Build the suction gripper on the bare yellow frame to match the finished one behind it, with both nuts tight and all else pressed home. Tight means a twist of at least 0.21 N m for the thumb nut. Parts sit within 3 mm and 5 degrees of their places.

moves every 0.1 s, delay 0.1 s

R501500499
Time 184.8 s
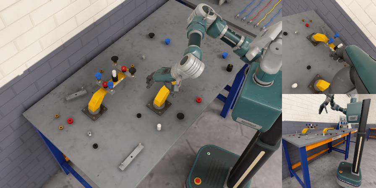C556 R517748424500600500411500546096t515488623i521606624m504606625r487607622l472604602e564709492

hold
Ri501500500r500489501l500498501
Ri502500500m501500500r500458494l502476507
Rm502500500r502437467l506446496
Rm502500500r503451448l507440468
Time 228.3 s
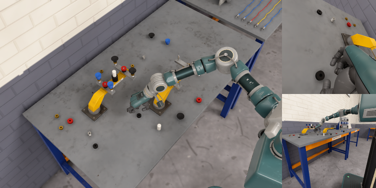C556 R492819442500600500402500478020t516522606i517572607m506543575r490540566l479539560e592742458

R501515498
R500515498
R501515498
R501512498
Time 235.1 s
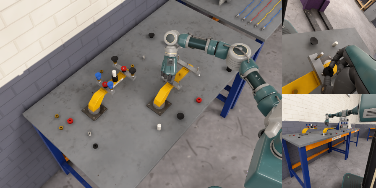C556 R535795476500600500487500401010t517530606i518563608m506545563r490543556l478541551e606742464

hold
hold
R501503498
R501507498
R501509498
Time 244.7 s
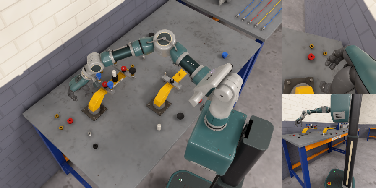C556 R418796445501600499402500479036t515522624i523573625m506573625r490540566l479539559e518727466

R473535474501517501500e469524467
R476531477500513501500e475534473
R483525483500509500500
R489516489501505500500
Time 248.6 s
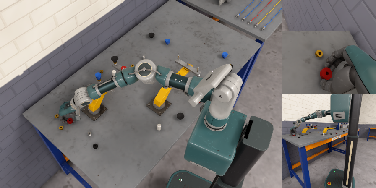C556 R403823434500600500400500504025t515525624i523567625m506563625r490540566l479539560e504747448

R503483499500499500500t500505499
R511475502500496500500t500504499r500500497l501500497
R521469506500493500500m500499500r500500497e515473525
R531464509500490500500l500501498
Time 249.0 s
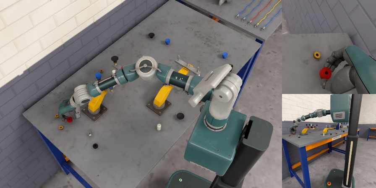C556 R405816434500600500400500500023t515527624i524566625m506564624r490540563l479539557e508739455

R537462511500487500500t501504499i499496500r500501498
R539462512500485500500t501505499m500499500l500501498
R539462512500483499500t501506499i499495499m500498499r499501498
R539462511500481499500t501507499l500501498e535490531
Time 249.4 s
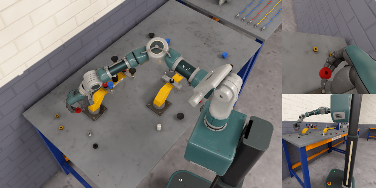C556 R421800440499600500402499481022t515528624i524566626m506564625r490541561l479540555e522729471

R539463511500480499500t501508498i499494498m500498499r500501498l500501498e536492528
R539463511500480500500r500501498
R539463512500480499500r500501498l500500498
R541464512500481499500
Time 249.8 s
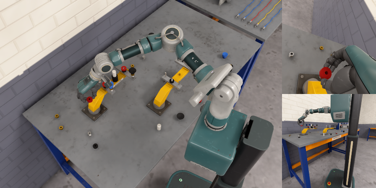C556 R435787444499600500409499458021t515528624i523566625m506563624r490542558l478541553e534726480

R542467512500481499500
R545471514500482499500e534500516
R546476515500484499500e534499514
R545483514499487499500
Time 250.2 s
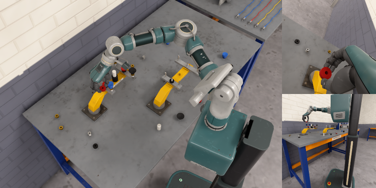C556 R455771451499600501426500433021t515528624i523566625m506563624r490543557l478541551e552726489

R540490512499490499500
R530495509500493499500
R521498505500495499500
R511500501
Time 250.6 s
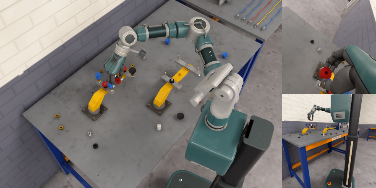C556 R469768455499600500434500424021t515528624i523566625m506563624r490543557l478541551e561727492

R504500500
hold
hold
B499499500
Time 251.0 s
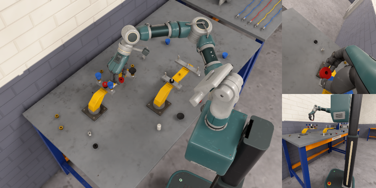C556 R472768456500600500436500423021t515528624i523566625m506563624r490543557l478541551e564728493

B494495500
B484486500
B472476500
B463467500
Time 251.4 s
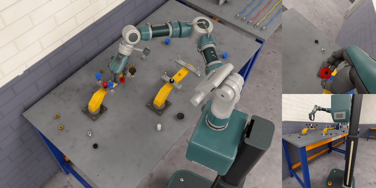C556 R476768457501600500436500423021t515528624i523566625m506563624r490543557l478541551e572728495

B457461499
B454459500
B456461500
B461465500
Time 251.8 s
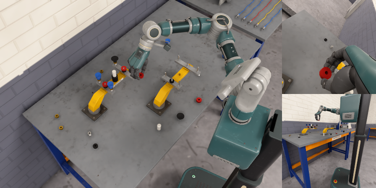C556 R498767463500600500436500423021t515528624i523566625m506563624r490543557l478541551e590728500

B469472500
B479481501
B490492500
Rt502507499
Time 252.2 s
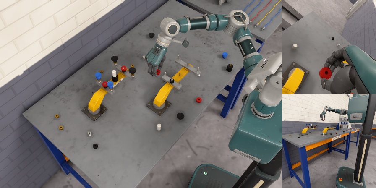C556 R516768468500600500436500423021t515528624i523566625m506563624r490543557l478541551e607728504

hold
hold
hold
hold
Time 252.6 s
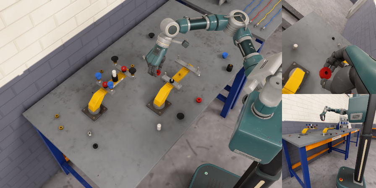C556 R515768467501600500436500423021t515528624i523566625m506563624r490543557l478541551e607728504

hold
hold
hold
R507504501500498500500
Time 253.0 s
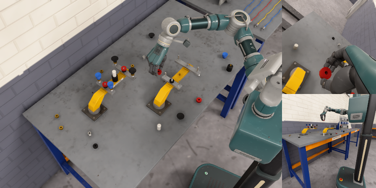C556 R516768468500600500436500423021t516528624i523566625m506563624r490543557l478541551e608728504

R515508504500495500500
R524513508500491500500
R529518510500487500500
R532521511500485500500
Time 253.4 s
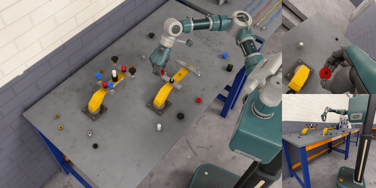C556 R522771470500600500442500419021t516528624i523566625m506563624r490543557l478541551e613731505

R531520511500485500500
R525515508500488500500
R518510505501493500500
R510505502501497499500
